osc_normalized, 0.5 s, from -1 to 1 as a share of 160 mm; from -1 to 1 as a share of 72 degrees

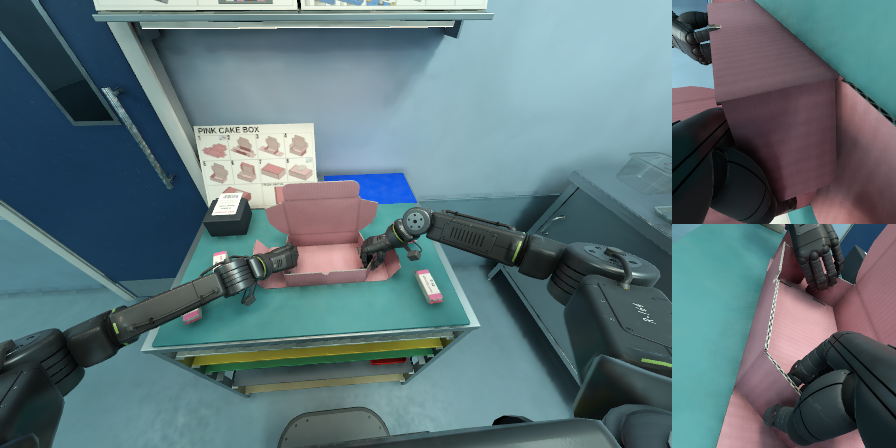R 480 -137 898, -16 5 -99, 31 95 0, 0, tips 13 34 104, 17 44 105, 2 41 105, -10 38 101, -19 41 92. L 538 103 899, 78 5 -63, -7 100 -1, 0, tips 5 -32 103, 17 -39 103, 4 -42 105, -11 -44 102, -23 -42 91. Base. Head -5 46. Camera 127 -6 1452, 69 -6 -72, -9 -100 0

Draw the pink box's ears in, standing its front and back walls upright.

[0.005, -0.003, 0.075, 0.000, 0.000, 0.000, 1.00, -0.002, -0.176, 0.092, 0.005, 0.106, 0.039, -0.015, 0.064, 0.028, -0.007, 0.029, 0.014, 0.067, -0.008, -0.009, 0.010, -0.002, 0.011, 0.000, 0.000, 0.000, 1.00, 0.000, 0.000, 0.000, 0.000, 0.000, 0.000, 0.000, 0.000, 0.000, 0.000, 0.000, 0.000, 0.000, 0.000, 0.000, 0.000, 0.000, 0.000, 0.000, 0.000]
